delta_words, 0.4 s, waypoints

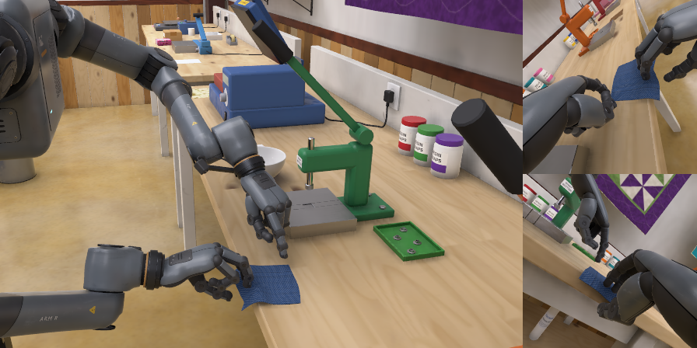R -46 526 754, 67 73 11, 72 -68 12, 28, tips 17 25 123, 26 69 125, 6 69 125, -13 40 67. L 13 500 868, 7 99 -8, -64 11 76, 0, tips 35 -77 94, 30 -110 120, 6 -40 65, -13 -37 60. Camera 524, 0 38 93, 100 0 0

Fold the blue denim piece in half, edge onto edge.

R right 2 down 4 tipaway 0 close 1t500500500i500497500m500502501r500500500 L down 10 tipaway 0t500500501i500500500m500500500r500500500
